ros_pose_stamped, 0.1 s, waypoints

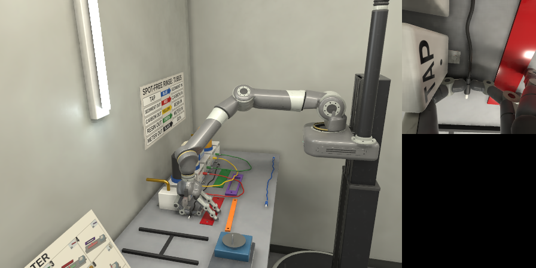R 634 316 804, -4 1 -100, -100 -8 4, 6, tips 0 -17 156, 30 118 162, 0 12 159, -30 116 164. Base. Camera 229 1478 1570, 27 -91 -30, -96 -28 -3
pose: {position: {x: 0.6341, y: 0.3157, z: 0.8038}, orientation: {x: 0.736, y: -0.677, z: -0.019, w: 0.008}}
gripper: {position: 0.0056}
thumb: {thumb_x: 0.0000, thumb_y: -0.0173, thumb_z: 0.1565}
index: {index_x: 0.0303, index_y: 0.1183, index_z: 0.1620}
middle: {middle_x: 0.0000, middle_y: 0.0115, middle_z: 0.1587}
ring: {ring_x: -0.0303, ring_y: 0.1160, ring_z: 0.1640}
base: {forward: 0.0000, left: 0.0000, turn_left: 0.000}

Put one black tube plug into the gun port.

pose: {position: {x: 0.6354, y: 0.3159, z: 0.8060}, orientation: {x: 0.738, y: -0.675, z: -0.016, w: 0.002}}
gripper: {position: 0.0002}
thumb: {thumb_x: 0.0000, thumb_y: -0.0019, thumb_z: 0.1484}
index: {index_x: 0.0303, index_y: 0.1120, index_z: 0.1668}
middle: {middle_x: 0.0000, middle_y: -0.0125, middle_z: 0.1437}
ring: {ring_x: -0.0303, ring_y: 0.1102, ring_z: 0.1684}
